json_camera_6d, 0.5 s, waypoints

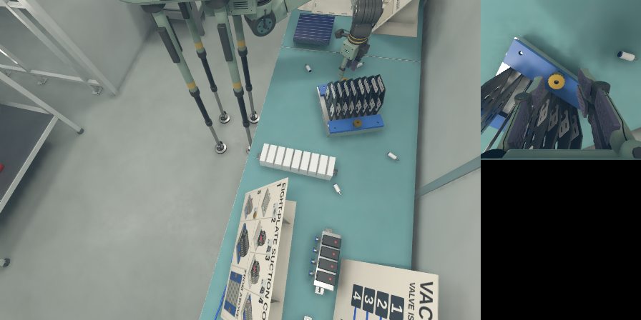R 418 -359 998, 13 39 91, 75 -64 17, 47. Base. Camera 947, -13 -38 -91
{"arm": {"position": [0.418, -0.359, 0.998], "rotation": [-0.644, -0.666, 0.375, 0.754, -0.636, 0.166], "gripper": 0.047}, "base": [0.000, 0.000, 0.000]}

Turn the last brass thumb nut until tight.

{"arm": {"position": [0.373, -0.433, 0.966], "rotation": [-0.645, -0.667, 0.373, 0.753, -0.637, 0.163], "gripper": 0.080}, "base": [0.000, 0.000, 0.000]}
